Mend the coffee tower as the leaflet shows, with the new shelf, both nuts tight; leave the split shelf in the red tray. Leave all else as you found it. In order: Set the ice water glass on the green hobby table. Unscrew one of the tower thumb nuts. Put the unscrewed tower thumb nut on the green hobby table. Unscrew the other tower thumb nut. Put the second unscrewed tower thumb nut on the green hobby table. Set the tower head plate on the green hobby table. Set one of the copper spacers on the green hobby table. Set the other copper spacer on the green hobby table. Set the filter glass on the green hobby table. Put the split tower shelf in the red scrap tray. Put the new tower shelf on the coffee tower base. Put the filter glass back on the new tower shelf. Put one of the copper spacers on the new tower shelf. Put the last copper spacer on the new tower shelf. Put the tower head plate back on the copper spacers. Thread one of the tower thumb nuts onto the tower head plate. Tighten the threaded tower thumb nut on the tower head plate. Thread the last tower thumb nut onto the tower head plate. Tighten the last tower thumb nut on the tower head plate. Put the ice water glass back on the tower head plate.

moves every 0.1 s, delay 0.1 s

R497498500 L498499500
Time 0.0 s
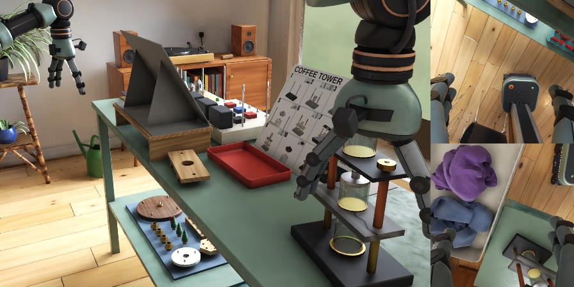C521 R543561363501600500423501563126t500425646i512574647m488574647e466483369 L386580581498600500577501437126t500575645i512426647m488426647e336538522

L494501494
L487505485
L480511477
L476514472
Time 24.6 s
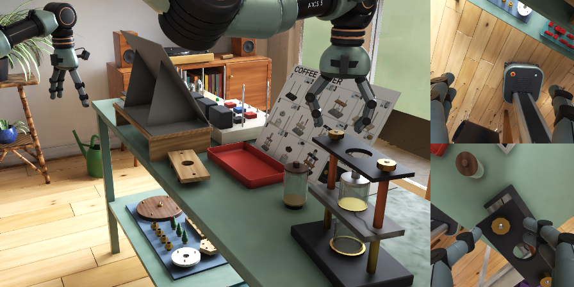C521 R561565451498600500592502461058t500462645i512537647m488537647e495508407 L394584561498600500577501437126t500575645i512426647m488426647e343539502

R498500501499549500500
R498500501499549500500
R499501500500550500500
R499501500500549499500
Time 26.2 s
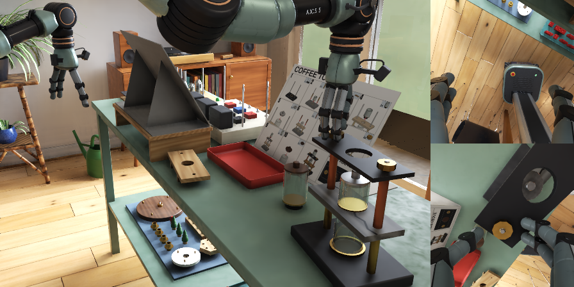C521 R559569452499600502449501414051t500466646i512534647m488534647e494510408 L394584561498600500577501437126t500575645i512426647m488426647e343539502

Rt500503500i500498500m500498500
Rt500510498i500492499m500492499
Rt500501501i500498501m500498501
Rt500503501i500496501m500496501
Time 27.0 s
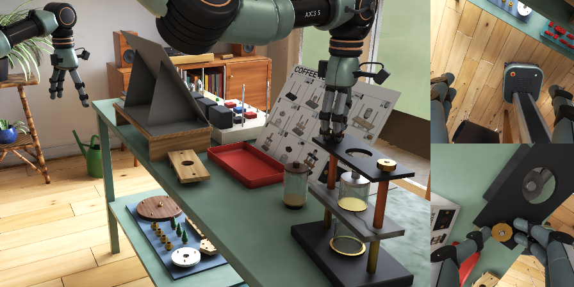C521 R558570452499600502449501414030t500477646i512523647m488524647e494510408 L394584561498600500577501437126t500575645i512426647m488426647e343539502

Rt500501500i500495500m500495500
R498499499499500500500i500494500m500495500
Ri500499500m500495500
Rm500494500
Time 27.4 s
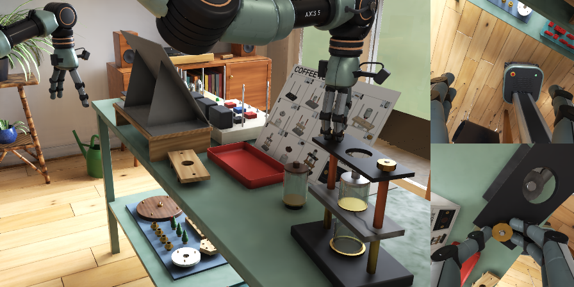C521 R558570452499600502449501414024t500477646i512518647m488518647e494510408 L394584561498600500577501437126t500575645i512426647m488426647e343539502

Rt500507498i500495498m500497499
Rt500515495i500489496m500492497
Rt500518493i500487495m500490495
R498499500500497500500
R498499500500485500500m500489496
R498499500500471500500
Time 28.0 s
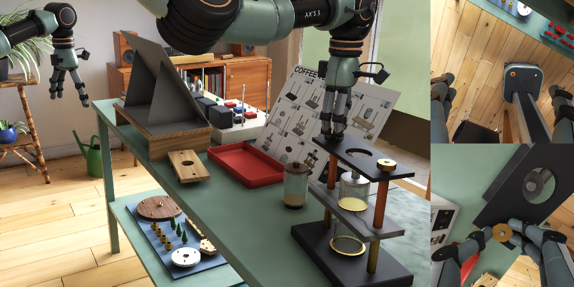C521 R558570452499600501450500413020t500479645i512516646m488516646e494510408 L394584561498600500577502437126t500575645i512426647m488426647e343539502

R498499500500463499500i500487496m500489496
R498499500501463500500t500517494
R498499500500463500500t500518493i500486495m500487495
R498499499500465500500t500519493i500485495
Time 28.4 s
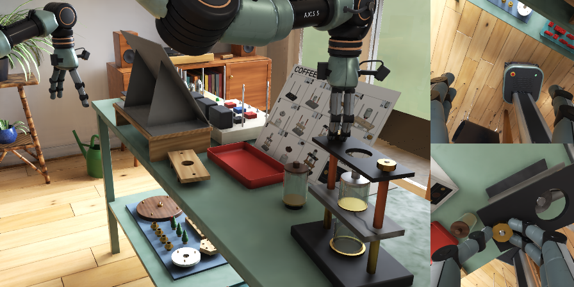C521 R559570451499600501495501400020t500479645i512516647m488516646e494510408 L394584561498600500577501437126t500575645i512426647m488426647e343539502

R498499499500478500500t500520492i500484494m500485494
Rt500521491i500483493
Rt500522491m500484494
hold
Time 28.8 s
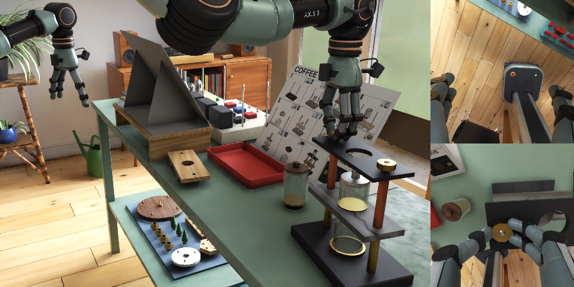C521 R559570451498600500528501404019t500480645i512516647m488516646e494510408 L394584561498600500577501437126t500575645i512426647m488426647e343539502

R498499500500496500500i500483493
R497498500500478500500
R497498500500457500500
R498498500501446500500
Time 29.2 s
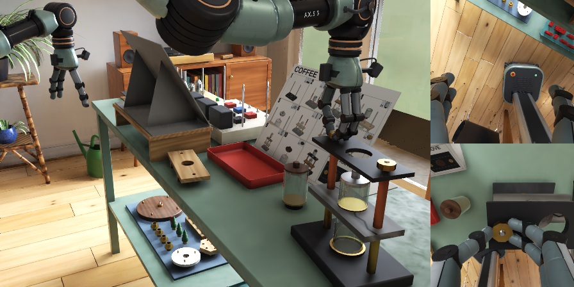C521 R559570451498600500540501408019t500480645i512516647m488516646e494510408 L394584561498600500577502437126t500575645i512426647m488426647e343539502

R497498500501444500500
R497498500500444500500
R498498500500445500500
R498498500500444500500
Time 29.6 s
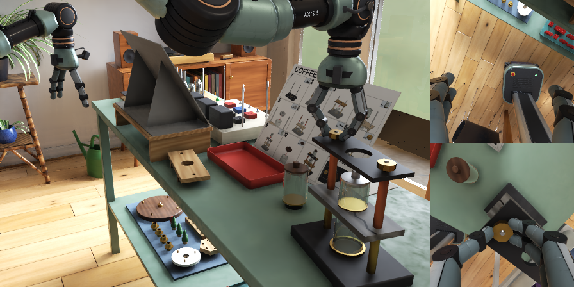C521 R560570451499600499593501463019t500480645i512516647m488516646e493510408 L394584561498600500577502437126t500575645i512426647m488426647e343539502

R498498500500444500500
R498498500500445500500
R498499500500444500500
R498498500500446500500
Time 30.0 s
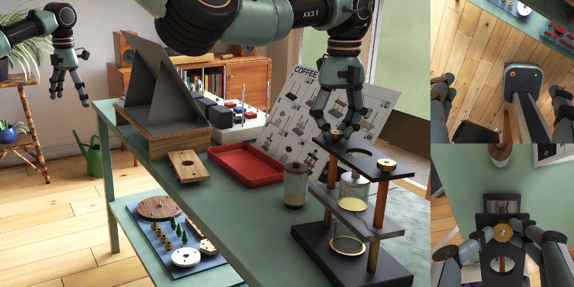C521 R561570452500600498590501543019t500480645i512516647m488516646e493510407 L394584561498600500577502437126t500575645i512426647m488426647e343539502

R498498500500444500500
R498498500500445500500
R497498500500445500500
R497498500500445500500
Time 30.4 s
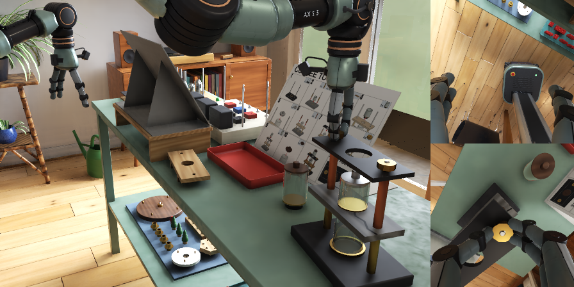C521 R561570453501600499532501595019t500480645i512516647m488516646e493510407 L394584561498600500577502437126t500575645i512426647m488426647e343539502

R497498500500443500500
R497498500500444500500
R497498500500444500500
R497498500500444500500
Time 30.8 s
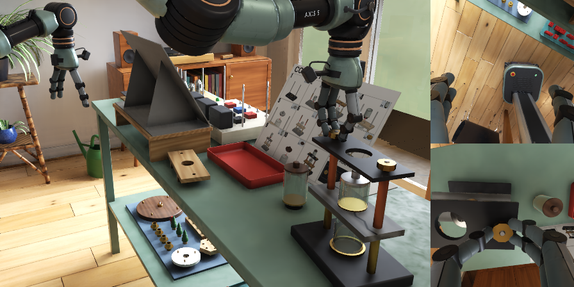C521 R560570454502600500454501589019t500480645i512516646m488516646e493510406 L394584561498600500577502437126t500575645i512426647m488426647e343539502

R497498500500444500500
R497498500500445500500
R497498500500444499500
R497498500500444499500
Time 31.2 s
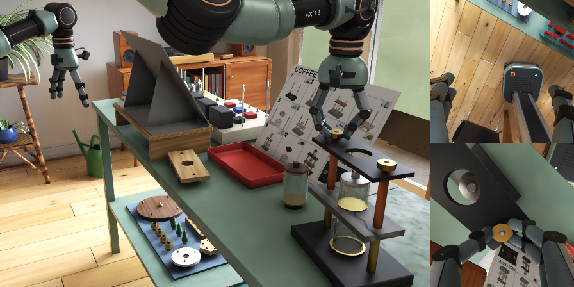C521 R559569453501600501404500529019t500480645i512516646m488516646e494510407 L394584561498600500577502437126t500575645i512426647m488426647e343539502

R498498500499448500500
R498498500499468500500
R498498500500487500500
hold
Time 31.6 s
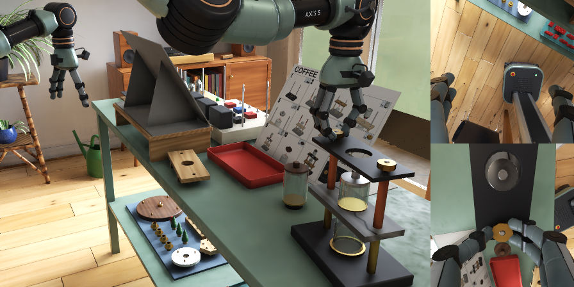C521 R559569453500600501407501462019t500480645i512516646m488516646e494510408 L394584561498600500577502437126t500575645i512426647m488426647e343539502

hold
Rt500516493i500487495m500488495
Rt500506499i500495499m500496499
Rt500499500i500501500m500501500
Rt500498500i500502500m500502500
R498499500t500497500i500503500m500503500
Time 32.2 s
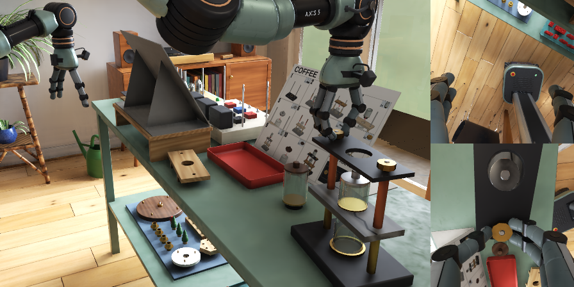C521 R558569453500600502408501460023t500478646i512517647m488517647e494510408 L394584561498600500577501437126t500575645i512426647m488426647e343539502

Rt500497500i500504500m500504500
Rt500491500i500512500m500512500
Rt500493500i500510500m500510500
Rt500496500
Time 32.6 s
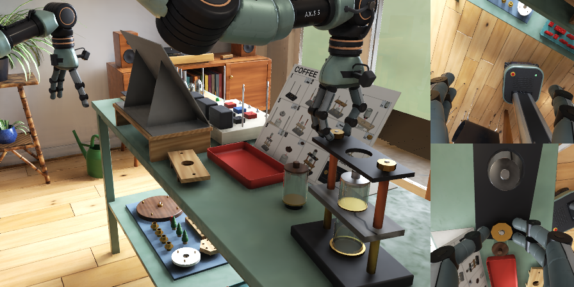C521 R558569453500600502408501460036t500471646i512525647m488524647e494510408 L394584561498600500577502437126t500575645i512426647m488426647e343539502

hold
R498498500500504500500
R498498500500523500500
R499499500500543499500
